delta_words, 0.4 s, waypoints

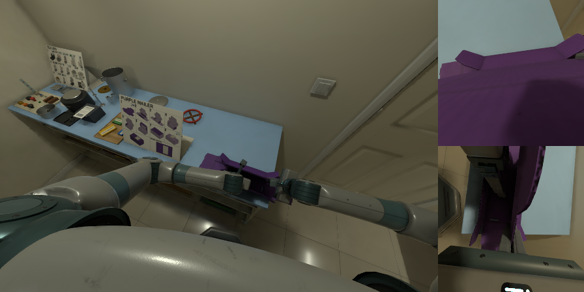R 256 699 293, -13 85 51, 36 -44 82, 3. L 101 746 333, 18 86 48, 93 0 -36, 104. Base. Head 12 54. Camera 766, 0 81 59, 100 0 0

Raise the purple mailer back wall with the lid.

R left 2 down 16 near 4 tipnear 3 ccw 1 tipleft 1 close 3 L right 2 down 8 tipnear 1 cw 1 B500500500 E499500
